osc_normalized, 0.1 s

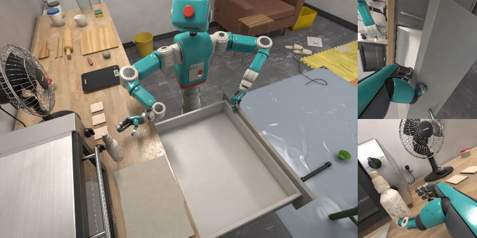R 357 -443 987, 74 -67 -10, -66 -74 9, 51, tips 10 0 82, 14 61 83, 3 62 83, -8 62 80, -18 62 71. L 328 110 851, 41 -1 -91, 2 100 -1, 12, tips 10 -24 81, 14 -45 84, 1 -45 83, -9 -46 80, -19 -43 72. Camera 857 -378 1588, -61 19 -77, 37 93 -6

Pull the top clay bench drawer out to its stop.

[0.000, 0.009, 0.000, 0.000, 0.000, 0.000, -0.90, 0.000, 0.000, 0.000, 0.000, 0.000, 0.000, 0.000, 0.000, 0.000, 0.000, 0.000, 0.000, 0.000, 0.000, 0.000, 0.003, -0.008, 0.000, 0.000, 0.000, 0.000, 1.00, -0.012, 0.111, 0.050, 0.001, -0.077, 0.025, -0.006, -0.039, 0.013, 0.001, -0.015, 0.006, 0.000, 0.000, 0.000]
